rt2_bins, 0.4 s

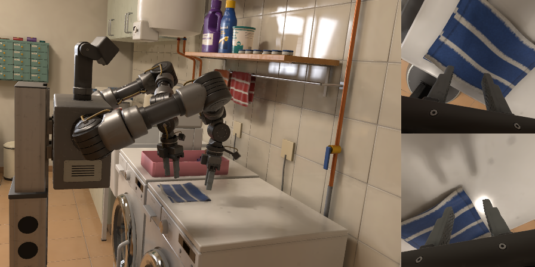R 508 -116 918, -11 -1 -99, -28 -96 4, 47. L 403 18 923, 15 0 -99, 40 -91 6, 46. Base. Camera -55 -1429 1375, 36 92 -18, 93 -35 8

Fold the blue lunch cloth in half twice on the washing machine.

0 137 131 122 133 133 161 147 130 104 124 135 123 93 149 128 128 128
